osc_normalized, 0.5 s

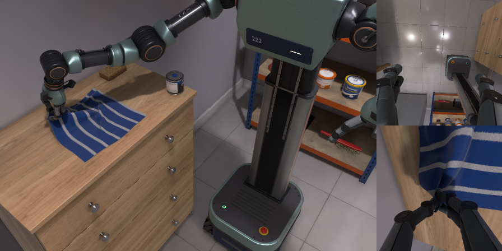R 640 -576 71, 10 -31 -94, 0 95 -32, 0, tips 0 -8 146, 12 3 147, -12 4 147. L 411 361 287, 0 0 -100, 0 -100 0, 126, tips 0 75 145, 12 -74 147, -12 -74 147. Camera 1059 356 854, -58 -45 -68, -60 80 -1

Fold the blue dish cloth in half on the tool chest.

[0.103, -0.016, -0.150, 0.012, -0.486, 0.050, 1.00, 0.000, 0.000, 0.000, 0.000, 0.000, 0.000, 0.000, 0.000, 0.000, -0.003, 0.000, 0.001, 0.000, 0.000, 0.000, -1.00, 0.000, 0.000, 0.000, 0.000, 0.000, 0.000, 0.000, 0.000, 0.000]
